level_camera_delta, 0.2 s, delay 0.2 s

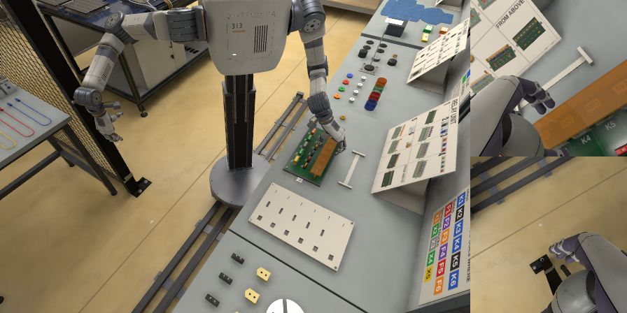R -541 809 842, 13 71 69, -12 71 -70, 96, tips 15 -12 123, 21 106 124, 4 106 125, -13 107 122, -28 104 102. L 390 838 720, -1 100 3, -84 -2 54, 55, tips 15 -11 124, 24 -82 125, 6 -81 125, -10 -41 59, -22 -41 53. Base. Camera 910, -1 78 63, 100 2 0

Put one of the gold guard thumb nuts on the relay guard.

R500500500t500500500 L501491500500500500501t500500500i500500500m500499500r500500504l500501505 B500500500
